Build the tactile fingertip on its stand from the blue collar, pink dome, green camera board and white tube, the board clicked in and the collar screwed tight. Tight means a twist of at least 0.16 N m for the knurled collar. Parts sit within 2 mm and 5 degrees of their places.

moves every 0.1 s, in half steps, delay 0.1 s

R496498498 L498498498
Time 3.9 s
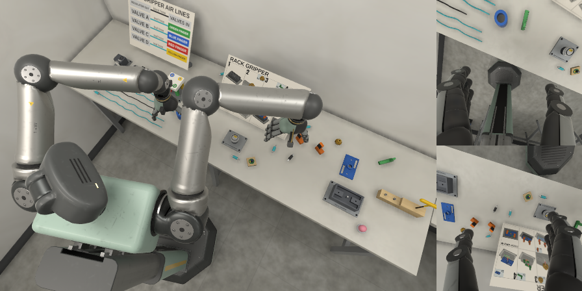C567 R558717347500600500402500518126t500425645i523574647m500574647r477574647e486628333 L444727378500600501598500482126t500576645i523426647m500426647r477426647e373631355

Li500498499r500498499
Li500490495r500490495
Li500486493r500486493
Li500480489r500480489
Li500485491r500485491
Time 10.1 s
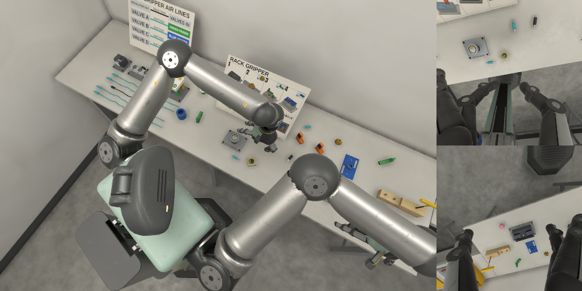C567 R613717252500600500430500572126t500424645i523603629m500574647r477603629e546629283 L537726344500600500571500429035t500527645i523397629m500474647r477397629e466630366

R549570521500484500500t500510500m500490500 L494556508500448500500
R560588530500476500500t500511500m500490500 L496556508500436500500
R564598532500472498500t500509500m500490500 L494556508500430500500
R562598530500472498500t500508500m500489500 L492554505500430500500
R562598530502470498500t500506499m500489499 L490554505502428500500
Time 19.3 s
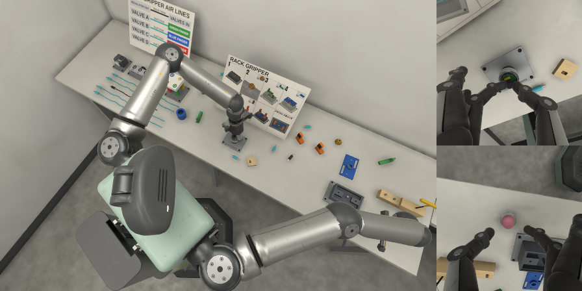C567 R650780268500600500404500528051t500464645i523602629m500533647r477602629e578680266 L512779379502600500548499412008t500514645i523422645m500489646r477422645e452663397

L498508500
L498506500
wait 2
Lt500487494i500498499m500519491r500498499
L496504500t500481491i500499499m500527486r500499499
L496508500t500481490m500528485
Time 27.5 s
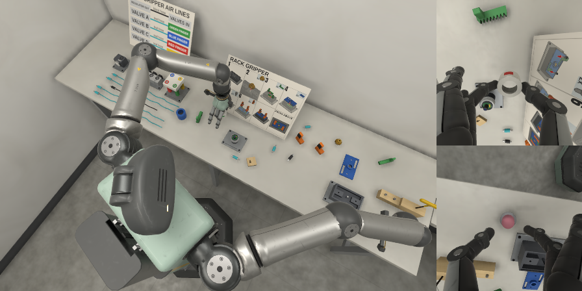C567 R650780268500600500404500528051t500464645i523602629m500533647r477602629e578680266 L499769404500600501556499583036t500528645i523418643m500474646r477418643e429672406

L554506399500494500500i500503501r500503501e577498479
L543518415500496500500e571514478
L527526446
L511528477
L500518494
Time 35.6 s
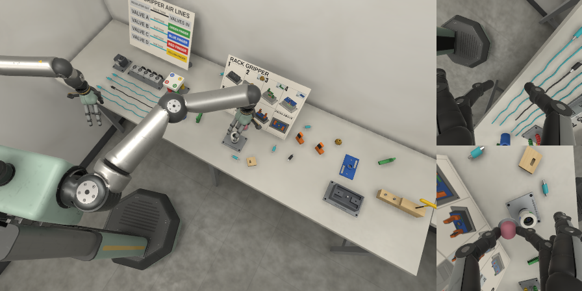C567 R519763385501600500425500433022t500478645i523582644m500517646r477582644e454673354 L336764413499600499496501600054t500536645i523398629m500465646r477398629e271665395

B493518516
B497509508
hold
hold
hold
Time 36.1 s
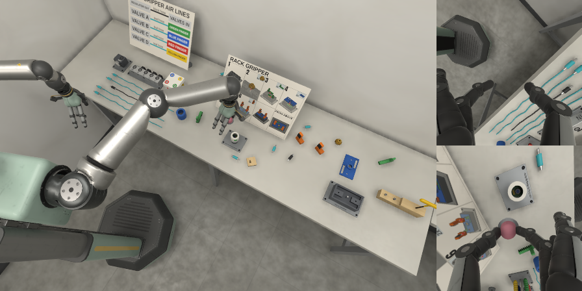C567 R504763393501600500429500430022t500478645i523582644m500517646r477582644e442673358 L320765412499600499491501600054t500536645i523398629m500465646r477398629e257665390

hold
hold
hold
hold
hold
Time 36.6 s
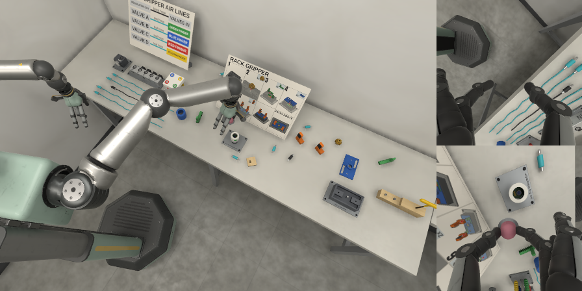C567 R505763393500600500429500430022t500478645i523582644m500517646r477582644e442673358 L321764411499600499491501600054t500536645i523398629m500465646r477398629e257665390

hold
hold
R507498476500494500500
R519502453500486500500e510498493
R528510438500480500500m500488496e515496489
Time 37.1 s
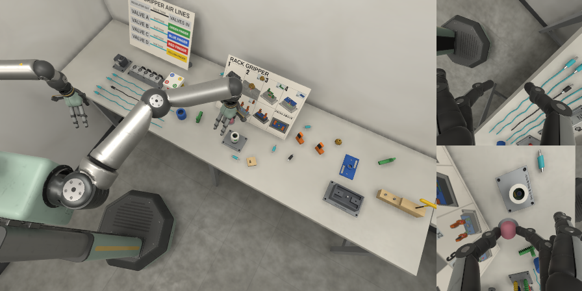C567 R506764391500600500430500429022t500478645i523582644m500517646r477582644e442673357 L321765412499600499491501600054t500536645i523398629m500465646r477398629e257665390

R528516438500478500500e519496485
R521520453500482500500
R510520475
R501512490
hold
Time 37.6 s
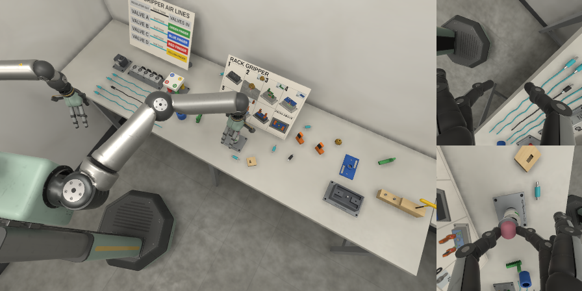C567 R512769379500600500442500419022t500478645i523582644m500517647r477582644e446673355 L321764411499600499491501600054t500536645i523398629m500465646r477398629e257665390

hold
hold
hold
hold
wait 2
R496498500
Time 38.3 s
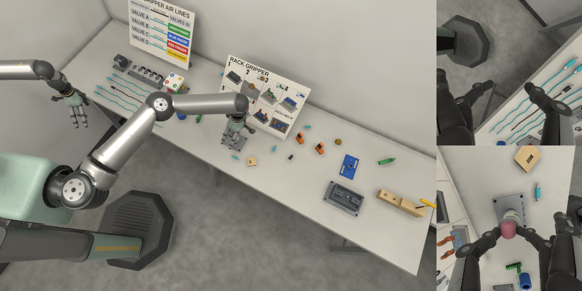C567 R512769379500600500442500419022t500478645i523582644m500518647r477582644e446674355 L321764411499600499491501600054t500536645i523398629m500465646r477398629e257665390

hold
R498498498500498500500
R498496498
hold
R494498498
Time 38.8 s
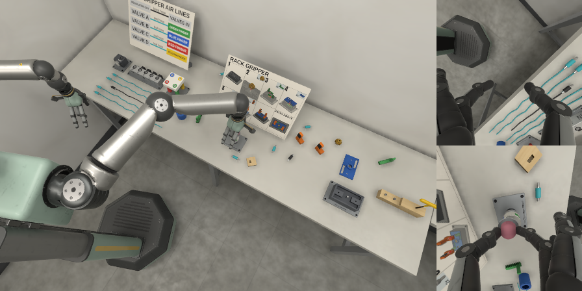C567 R512769379500600500442500418022t500478645i523582644m500518647r477582644e446674355 L321764411499600499491501600054t500536645i523398629m500465646r477398629e257665390

R490506493
R487510489
R491506491
hold
hold
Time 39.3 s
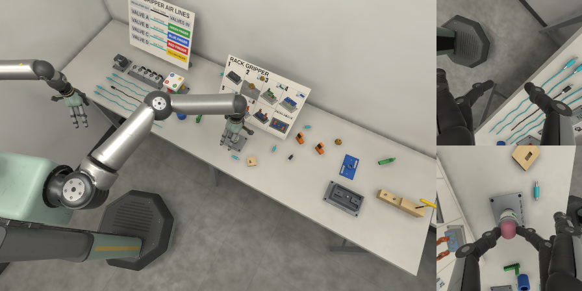C567 R511771378500600500442500418022t500478645i523582644m500518647r477582644e444674356 L321764412499600499491501600054t500536645i523398629m500465646r477398629e257665390

R496498498
R496498498
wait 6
R496498498
R496500498
R496504498
R498506498
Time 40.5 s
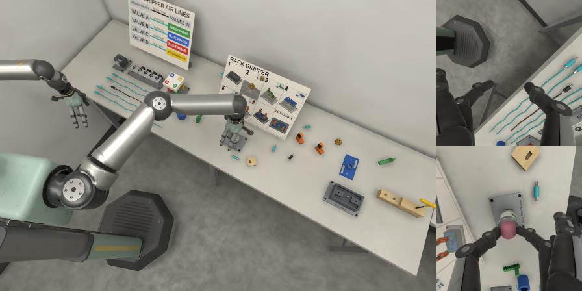C567 R511772378500600500442500418022t500478645i523582644m500518647r477582644e444675356 L321764411499600499491501600054t500536645i523398629m500465646r477398629e257665390

R498504498
R496504498
R496504498
R496502500
R496502498
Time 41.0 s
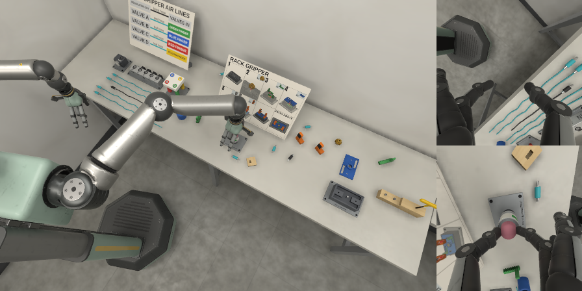C567 R511774378500600500442500418022t500478645i523582644m500518646r477582644e444676356 L321764411499600499491501600054t500536645i523398629m500465646r477398629e257665390

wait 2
R498500498t500507498m500491497
Rt500502499m500497499
R496498498t500499500m500501500
hold
Rt500499500
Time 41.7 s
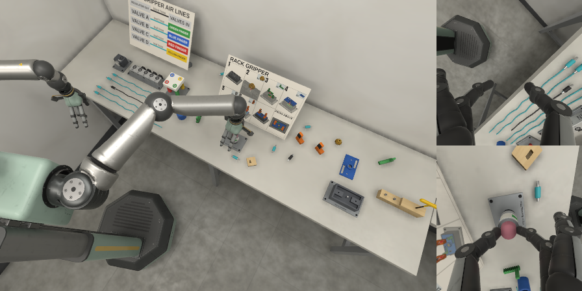C567 R511774378500600500442500418024t500477645i523582644m500519647r477582644e444676356 L321765411499600499491501600054t500536645i523398629m500465646r477398629e257665390

R496494498t500499500m500501500
R496472498t500497500m500503500
R494450500t500492500i500507496m500509500r500507496
R477448509500496500500t500490500i500511493m500511500r500512493
R453462521500490502500t500488500i500515490m500512500r500512492
R421478539500474500500t500488500i500513490m500512500r500509493e436472534
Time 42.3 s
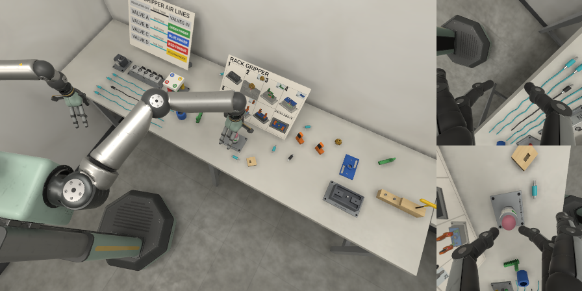C567 R509766379500600500443500418038t500471645i523587641m500526647r477588641e442671357 L321764411499600499491501600054t500536645i523398629m500465646r477398629e257665390

R398492554500460500500t500487500i500509493m500512500r500508494e413480543
R388502557500452500500t500487500i500504496m500512500r500508493e407498542
R388508557500450500500t500491500i500504496r500506495
R390510553500450500500t500496500r500503497
R390512553500450500500i500507494r500503498
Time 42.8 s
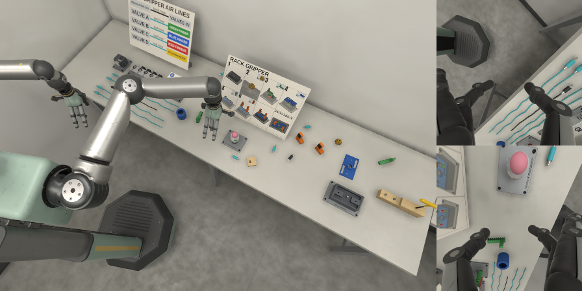C567 R484765393500600500476500403071t500455645i523598634m500543647r477599632e419668368 L321765412499600499491501600054t500536645i523398629m500465646r477398629e257665390

R388512557500450500500
R388512557500450500500i500504496r500503497
R390516555500452500500e432506506
R394520553500454500500e444502502
R413526545502466500500i500501499e458510501
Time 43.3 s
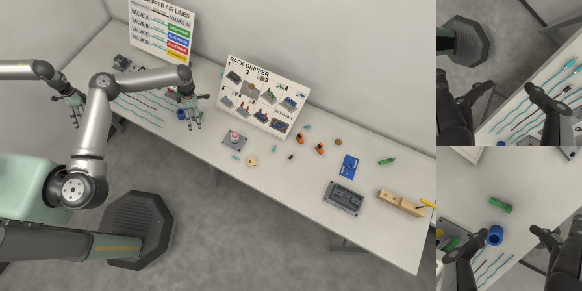C567 R454769409500600500523500403073t500454645i523602630m500545647r477602630e395671373 L321765412499600499491501600054t500536645i523398629m500465646r477398629e257665390

R432534532502478500500e472522502
R463536518e490522501
R488532505500498500500e506520502
R500518498e510518503
R502504498
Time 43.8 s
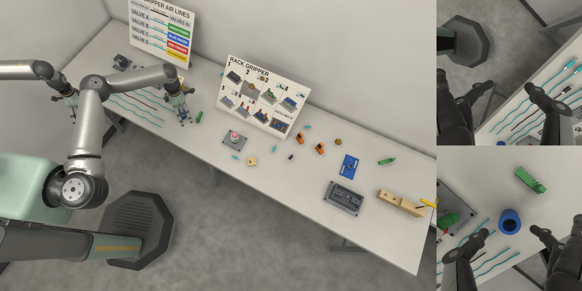C567 R440778417500600500540500408073t500454645i523603629m500545647r477602629e388674374 L321765412499600499491501600054t500536645i523398629m500465646r477398629e257665390

hold
hold
hold
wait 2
R502498496
hold
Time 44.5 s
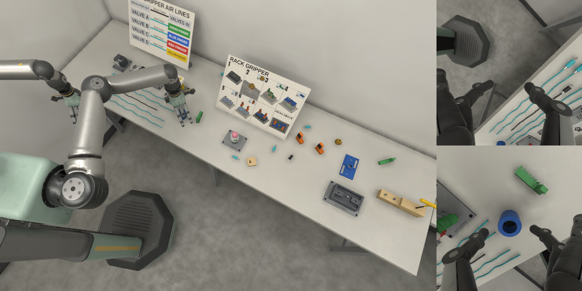C567 R440778417500600500540500408073t500454645i523603629m500545647r477602629e388675374 L321765412499600499491501600054t500536645i523398629m500465646r477398629e257665390

hold
hold
R496510494t500503500m500497500
R493522492t500505500m500495500
R492528494
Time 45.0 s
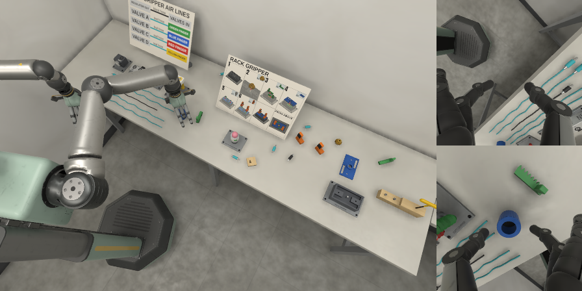C567 R440780417500600500540500408071t500455645i523603629m500544647r477602629e388676374 L321764411499600499491501600054t500536645i523398629m500465646r477398629e257665390

R496528498t500505500m500495500
R500526498t500505500m500495500
R500522498t500505500m500495500
Rt500505500m500495500
R500500498t500505500m500495500
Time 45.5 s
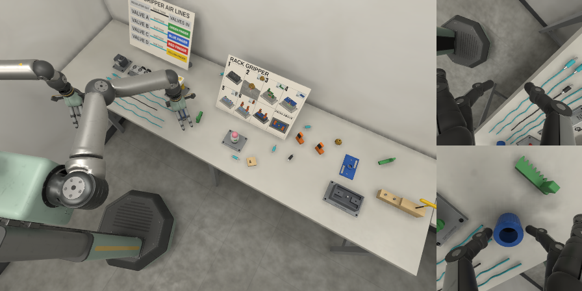C567 R439787417500600500540500408057t500461645i523603629m500536647r477602629e389680374 L321765412499600499491501600054t500536645i523398629m500465646r477398629e257665390

Rt500505500m500495500
R500498496t500505500m500495500
Rt500505500m500495500
Rt500502500m500496499
Rt500507499i500496503m500487497r500496503
R498494498t500513497i500494505m500480494r500494505
R498472498t500515496i500494505m500478493r500494505
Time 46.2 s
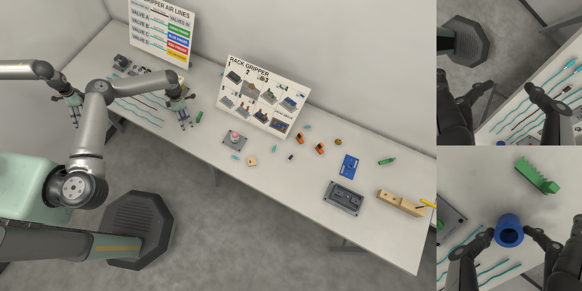C567 R439787417500600500540500408048t500466645i523602629m500531647r477602630e389681374 L321765412499600499491501600054t500536645i523398629m500465646r477398629e257665390

R502446496500496500500t500516496i500494505m500478494r500494505
R519426489500484500500i500494505r500494505
R538420476500470500500i500493505r500493505
R558434468500454500500i500493504r500493504e532466498
R573452460500440500500i500493504r500493504e552468497
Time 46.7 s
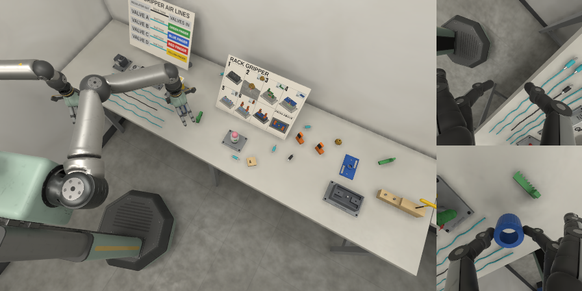C567 R443773414500600500551500414046t500467645i523593637m500530646r477593637e388674374 L321765412499600499491501600054t500536645i523398629m500465646r477398629e257665390

R581466457500432500500i500493504r500493504e562474496
R583474455500432500500i500493504r500493504e560490496
R583476455500434500500i500493504r500493504e565494494
R581482453498434500500i500493503r500494503e571494490
R585482453500432500500e571492486
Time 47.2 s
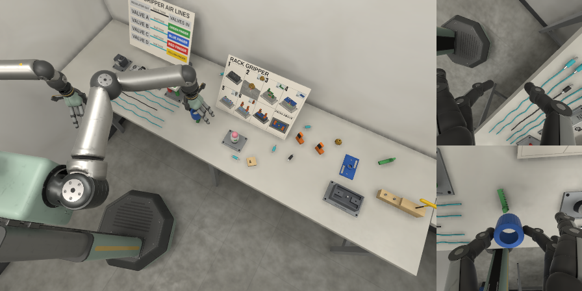C567 R464764403500600500591500458046t500467645i523582643m500530646r477582643e402667372 L321765412499600499491501600054t500536645i523398629m500465646r477398629e257665390

R585482453500432500500e575492483
R583482453500432498500e575488479
R583482455500432498500e576490475
R583484455500432500500e580496469
R583486453500432500500e582500465
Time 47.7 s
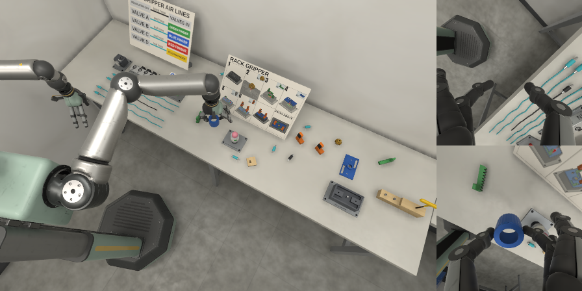C567 R488760391500600500598500520046t500467645i523577645m500530646r477579645e421664367 L321764411499600499491501600054t500536645i523398629m500465646r477398629e257665390

R583490453500438498500e578506463
R579496457500446498500e574518463
R558512466500464500500e562528468
R538526476500482500500
R517534489
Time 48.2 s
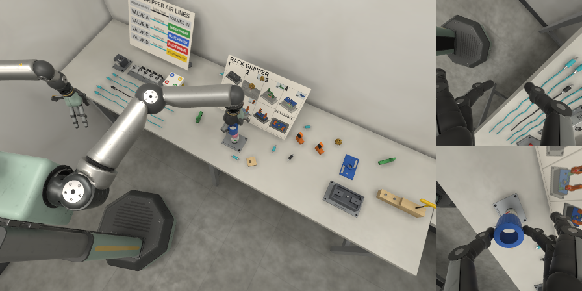C567 R509759379500600500575501566046t500467645i523577645m500530646r477579645e441667357 L321764411499600499491501600054t500536645i523398629m500465646r477398629e257665390

R502530496
R496516498
R496504498502500498500
R496498498
hold
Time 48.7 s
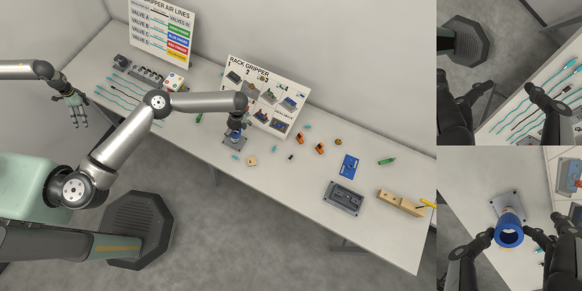C567 R511766378500600500573500568046t500467645i523577645m500530646r477579645e444671356 L321765412499600499491501600054t500536645i523398629m500465646r477398629e257665390

hold
hold
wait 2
R494494498
hold
hold
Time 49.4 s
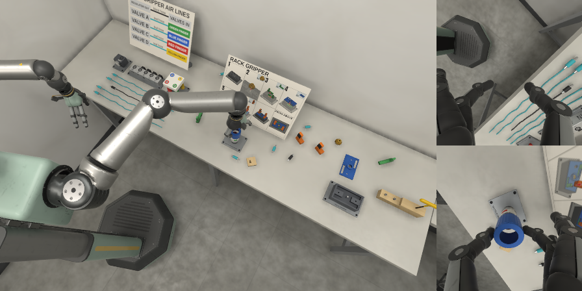C567 R511766378500600500573500568046t500467645i523577645m500530646r477579645e444671356 L321764411499600499491501600054t500536645i523398629m500465646r477398629e257665390

hold
R494506500
R494512502498500500500
R494508500
hold
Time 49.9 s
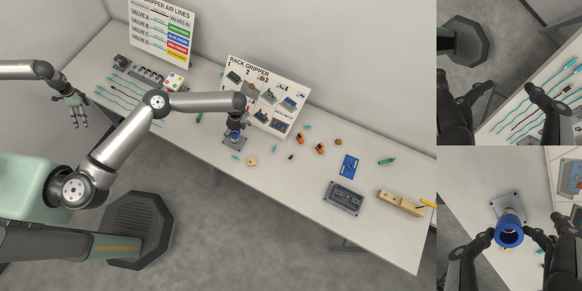C567 R511768379500600499573500568046t500467645i523577645m500530646r477579645e443672356 L321764411499600499491501600054t500536645i523398629m500465646r477398629e257665390

hold
hold
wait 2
R498500498
R498502498
R498504498
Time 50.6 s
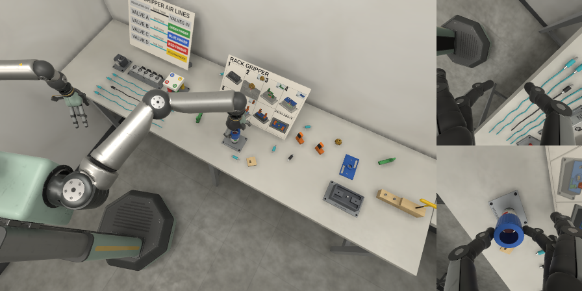C567 R511768379500600499573500568046t500467645i523577645m500530646r477579645e443673356 L321764411499600499491501600054t500536645i523398629m500465646r477398629e257665390

R496506498
R496508496
R496508498
R498506498
R498506498
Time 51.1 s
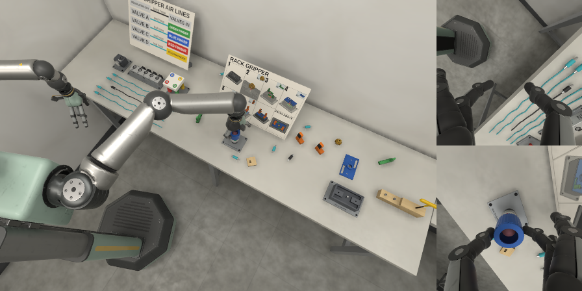C567 R510771379500600499573500568046t500467645i523577645m500530646r477579645e444674357 L321764411499600499491501600054t500536645i523398629m500465646r477398629e257665390

R498508496
R496508496
R496506498
R496506498
R498508498
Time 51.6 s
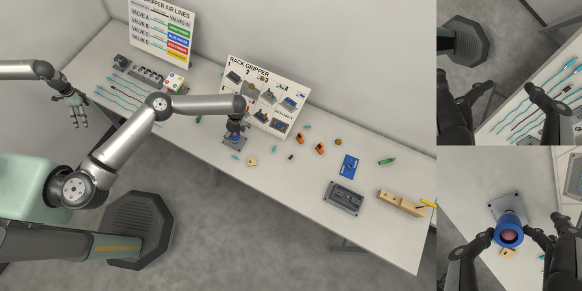C567 R510774379500600499573500568046t500467645i523577645m500530646r477579645e444676356 L321764411499600499491501600054t500536645i523398629m500465646r477398629e257665390

R498508498
R496508498
R496506498
R496506498
R496506498
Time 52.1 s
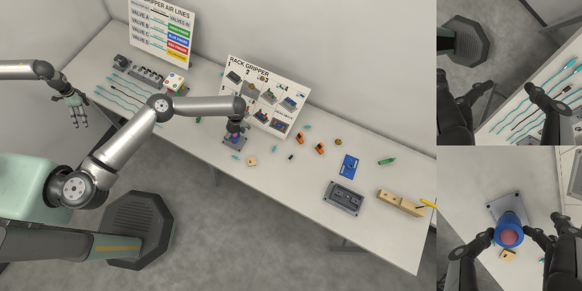C567 R511777378500600499573501568046t500467645i523577645m500530646r477579645e444678356 L321764411499600499491501600054t500536645i523398629m500465646r477398629e257665390

R496508498
R498506498
hold
hold
hold
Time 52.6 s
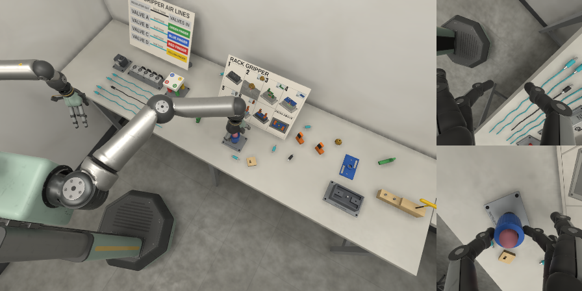C567 R511778379500600499573500568045t500467645i523577645m500530646r477579645e445680356 L321764411499600499491501600054t500536645i523398629m500465646r477398629e257665390

R498500496500522500500
R498500496500548500500
R500500496500580500500e511480491
R500500496500604500500
R500500496500614500500
